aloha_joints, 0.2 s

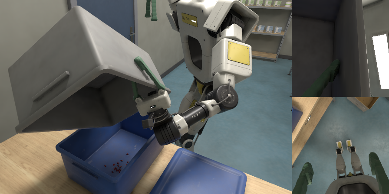R joints 165 -2 -103 91 -70 61 -172, 356 34 539, 0 0 -100, 0 -100 0, 124. L joints 40 43 -16 58 68 61 13, 562 621 492, 35 -25 90, -86 29 42, 3. Torso joints 564. Camera 663 1147 680, -21 -84 -49, -97 24 1
[0.705, 0.757, -0.277, 1.011, 1.180, 1.063, 0.219, 0.02, 2.872, -0.041, -1.804, 1.596, -1.224, 1.056, -3.010, 1.00, 0.564]

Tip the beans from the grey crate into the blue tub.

[0.741, 0.686, -0.167, 0.969, 1.183, 1.093, 0.287, 0.00, 2.873, -0.035, -1.799, 1.605, -1.225, 1.054, -3.006, 1.00, 0.565]
